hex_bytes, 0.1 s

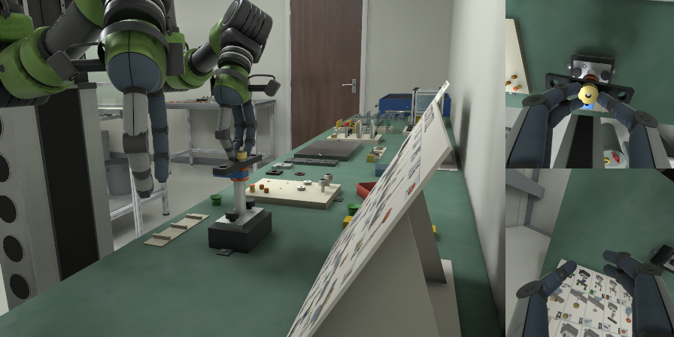R -114 101 421, 0 100 0, -12 0 99, 38, tips 0 -28 145, 12 27 147, -12 27 147. L -34 139 746, 2 100 5, -40 5 -92, 18, tips 0 18 143, 12 -20 145, -12 -15 144. Base. Camera 313, -1 23 97, 100 3 0

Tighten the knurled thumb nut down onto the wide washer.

8068097FA800800800B308008008008008008008008008007F27FF7FB7FC812972FF780080080080080F7F78007F380A7FB7FF800
